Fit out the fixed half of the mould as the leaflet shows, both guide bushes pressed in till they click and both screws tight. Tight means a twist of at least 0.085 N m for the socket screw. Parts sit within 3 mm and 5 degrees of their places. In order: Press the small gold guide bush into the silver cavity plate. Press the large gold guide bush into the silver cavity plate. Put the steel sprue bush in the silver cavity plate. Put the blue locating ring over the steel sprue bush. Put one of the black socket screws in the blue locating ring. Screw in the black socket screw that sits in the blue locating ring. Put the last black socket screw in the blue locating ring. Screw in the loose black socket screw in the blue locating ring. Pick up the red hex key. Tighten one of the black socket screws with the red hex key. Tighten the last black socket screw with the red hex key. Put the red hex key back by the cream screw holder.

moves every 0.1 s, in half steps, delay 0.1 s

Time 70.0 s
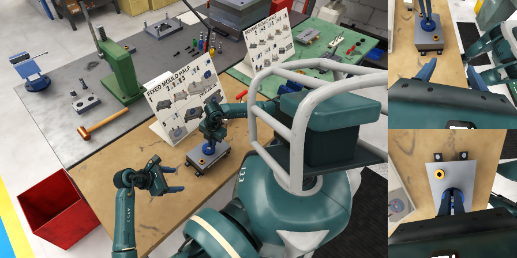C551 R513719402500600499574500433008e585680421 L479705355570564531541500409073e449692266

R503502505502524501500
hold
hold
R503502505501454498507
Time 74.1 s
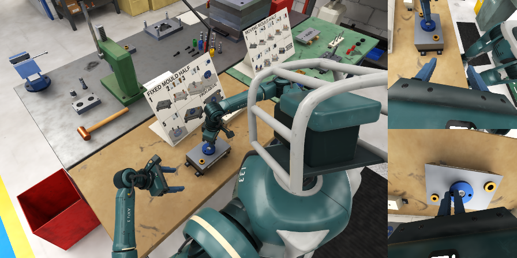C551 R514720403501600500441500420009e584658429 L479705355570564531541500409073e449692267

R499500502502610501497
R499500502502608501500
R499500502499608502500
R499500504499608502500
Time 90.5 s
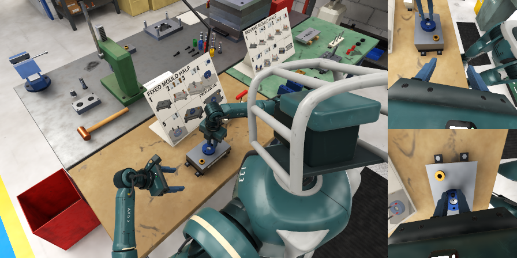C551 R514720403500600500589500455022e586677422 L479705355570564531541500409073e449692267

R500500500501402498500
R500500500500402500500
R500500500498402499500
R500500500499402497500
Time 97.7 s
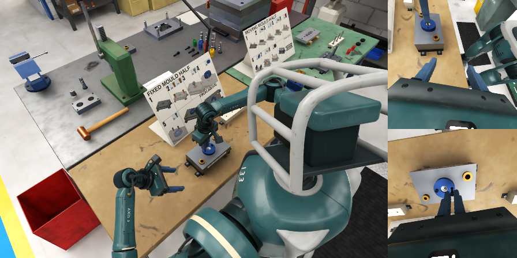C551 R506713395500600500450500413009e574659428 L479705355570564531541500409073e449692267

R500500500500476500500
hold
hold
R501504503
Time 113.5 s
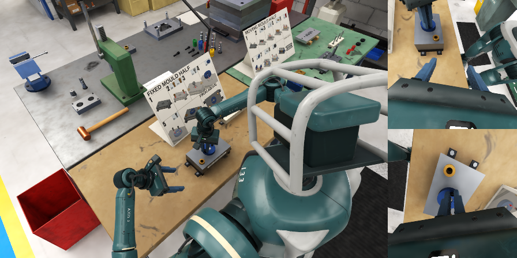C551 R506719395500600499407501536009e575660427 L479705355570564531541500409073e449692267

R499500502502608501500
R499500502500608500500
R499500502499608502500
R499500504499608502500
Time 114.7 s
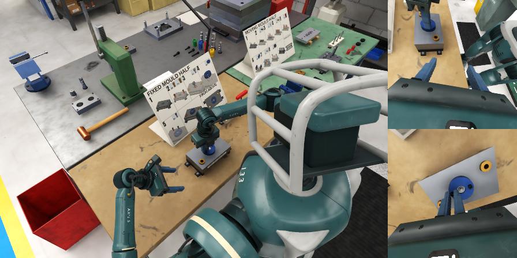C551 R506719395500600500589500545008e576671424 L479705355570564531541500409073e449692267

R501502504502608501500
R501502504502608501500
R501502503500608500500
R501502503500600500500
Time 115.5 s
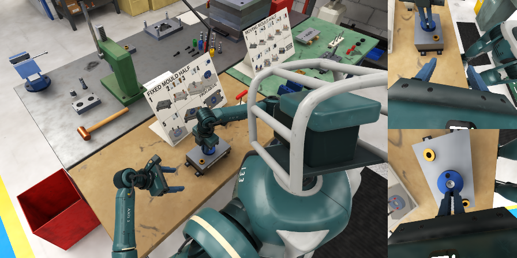C551 R506719395500600500569500427008e576679420 L479705355570564531541500409073e449692267

R501502503501454498507
R501502503501410498500
R501502503501392498500
R500500500500392500500
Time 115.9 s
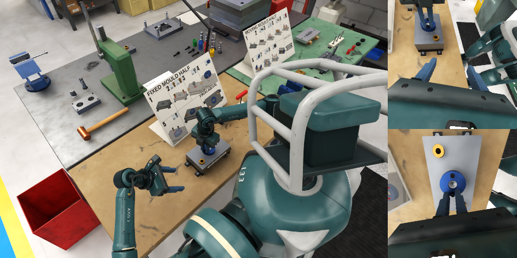C551 R506720396500600500588500452015e576676421 L479705355570564531541500409073e449692267

R500500500500392500500
R498500499500392500500
R498500499500392500500
R501500498501392498500
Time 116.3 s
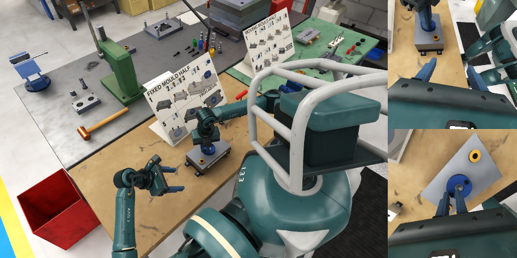C551 R506720396500600500595500530015e576672424 L479705355570564531541500409073e449692267

R500498500501392498500
R500498500500392500500
R500500500500392500500
R500500500500392500500
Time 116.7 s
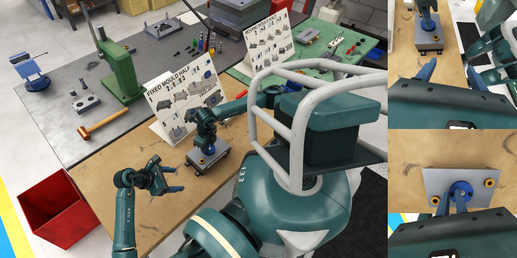C551 R506719396500600500545500589015e576667425 L479705355570564531541500409073e449692267

R500500500500392500500
R500500500501392498500
R500500500501392498500
R500500500500394500500
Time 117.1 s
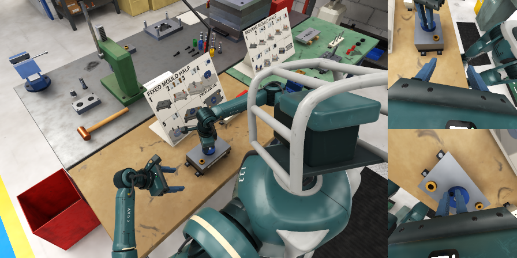C551 R506720396500600500467500594015e575664426 L479705355570564531541500409073e449692267

R500500500500394500500
R500500500500392500500
R500500500501392498500
R500500500501392498500
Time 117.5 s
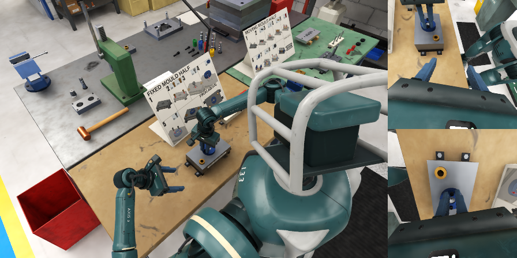C551 R506720396500600500409500542015e575660427 L479705355570564531541500409073e449692267

R498498499500392500500
R500500500500392500500
R500500500501392498500
R500500500501392498500
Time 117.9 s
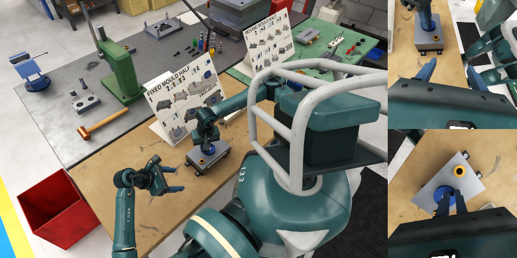C551 R506720396500600500407500464015e574657428 L479705355570564531541500409073e449692267

R500500500500392500500
R500500500500392500500
R500500500501392498500
R500500500501400498500e495480503
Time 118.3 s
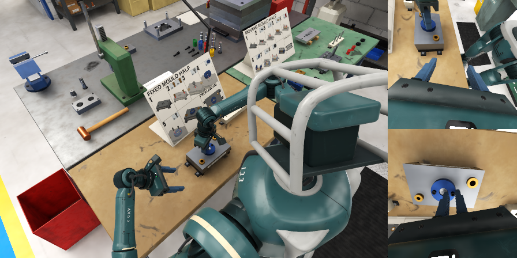C551 R506720396500600500470500405015e573654428 L479705355570564531541500409073e449692267

R500498500500438500500
R500498500500478500500
R500500500500496500500
hold
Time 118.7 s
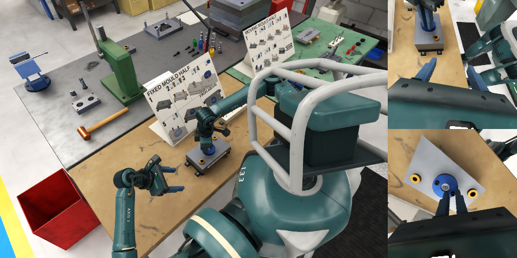C551 R506719396500600500508500400015e573652429 L479705355570564531541500409073e449692267

hold
R500500500500546500491
R500500500500590500500
R499500502500606500500
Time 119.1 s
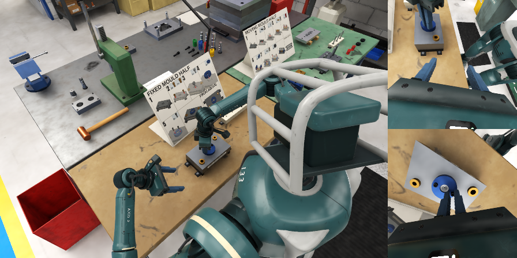C551 R506720395501600500486500401009e573653429 L479705355570564531541500409073e449692267

R499502504499608502500
R499502504501608503500
R499502504500608500500
R499502504500608500500
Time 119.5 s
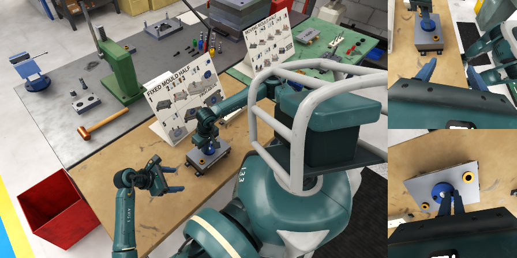C551 R506719395500600499414500449008e574656428 L479705355570564531541500409073e449692267

R499502504500608500500
R501502504502608501500
R501502504502608501500
R501502504500608500500
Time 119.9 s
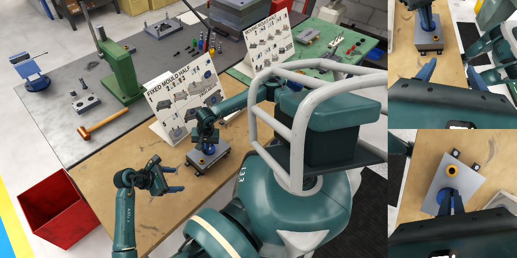C551 R506719395501600500403501526008e574659427 L479705355570564531541500409073e449692267

R501502504499608502500
R501502504502608501500
R501502504502608501500
R501502504502608501500
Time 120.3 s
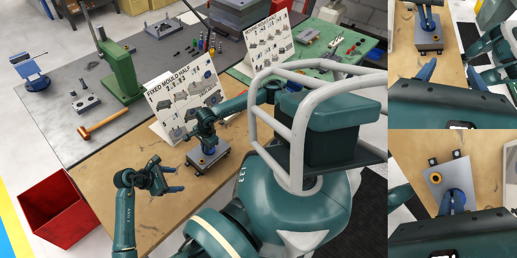C551 R506719395500600499451500587008e575663427 L479705355570564531541500409073e449692267

R501502504500608500500
R501502504500608500500
R501502504502610501500
R501502504502610501500e501512496
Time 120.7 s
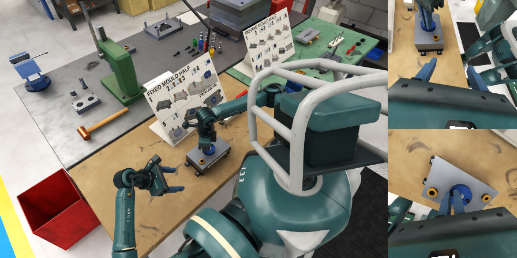C551 R506719395500600500529501596008e576667425 L479705355570564531541500409073e449692267

R501502504500608500500
R501502504500606500500
R501502504502608501500
R501502504502608501500
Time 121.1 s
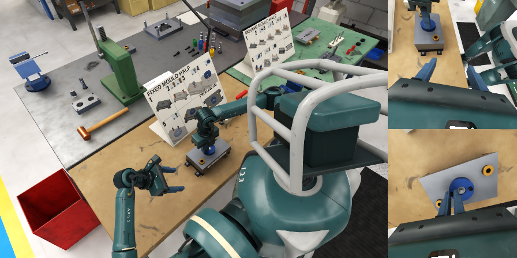C551 R506719395500600499584501555008e576669425 L479705355570564531541500409073e449692267

R501502503500608500500
R501502503500608500500
R501502503500608500500
R501502503502608501500
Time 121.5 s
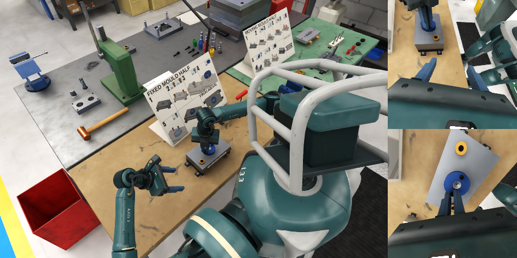C551 R506719395500600499598500478008e576674423 L479705355570564531541500409073e449692267

R501502503502602501500
R501502503500564500500
hold
R501502503501504498500
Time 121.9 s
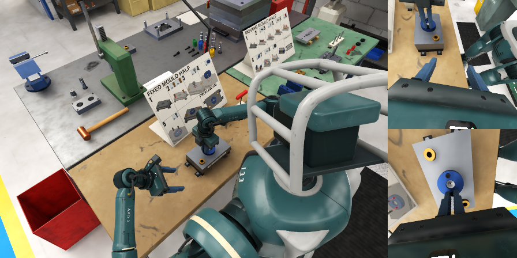C551 R506719395500600500569500428008e576678420 L479705355570564531541500409073e449692267

hold
hold
R501502503500454500507
R501502503500410500500
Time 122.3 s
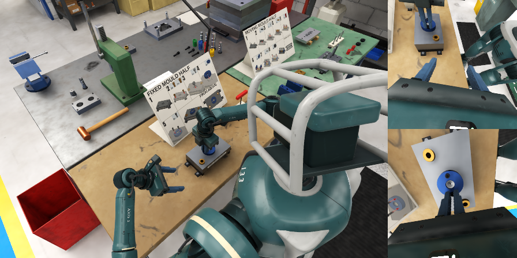C551 R506720395500600500577500436014e576678421 L479705355570564531541500409073e449692267

R501502503500392500500
R500500500500392500500
R499500497501392498500
R500500500501392498500
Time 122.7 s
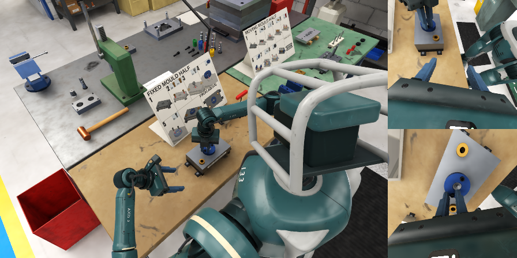C551 R506720396500600500600500501015e576674423 L479705355570564531541500409073e449692267

R499498502500392500500
R500500500500392500500
R500500500500392500500
R500500500500392500500
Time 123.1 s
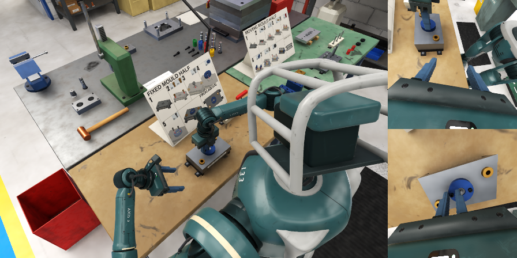C551 R506720396500600500569500572015e576669425 L479705355570564531541500409073e449692267

R500498500500392500500
R500498500500392500500
R498500499500392500500
R500500500501392498500
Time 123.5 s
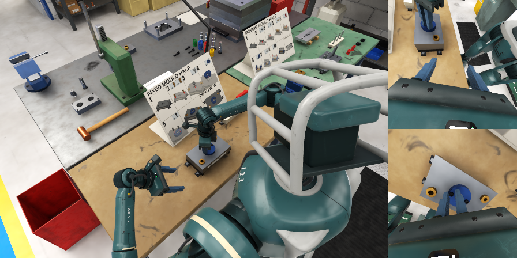C551 R506720396500600500486500599015e576665426 L479705355570564531541500409073e449692267

R500500500501392498500
R498500499500392500500
R500500500500392500500
R500500500500394500500
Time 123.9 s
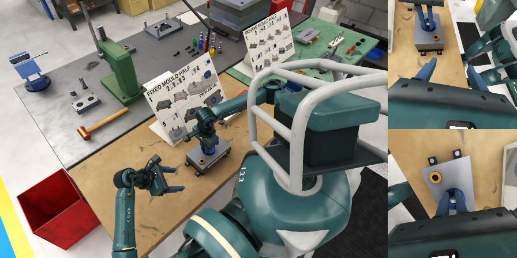C551 R506720396500600500419500559015e575661427 L479705355570564531541500409073e449692267

R500500500501394498500
R500500500501392498500e496478505
R500500500500392500500
R500500500500392500500
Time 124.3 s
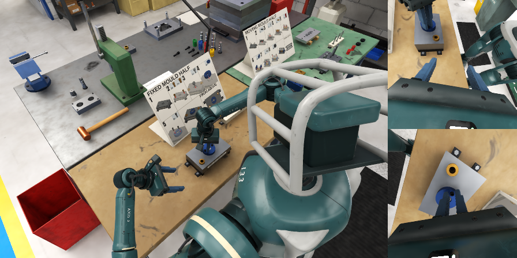C551 R506720396500600500400500493015e574658428 L479705355570564531541500409073e449692267

R500500500500392500500
R500498500501392498500
R500498500501392498500
R500500500500392500500
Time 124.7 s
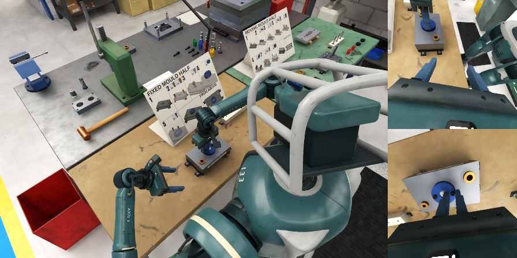C551 R506720396500600500435500424015e574655428 L479705355570564531541500409073e449692267

R500500500500392500500
R500500500500398500500
R500500500500436500500
hold
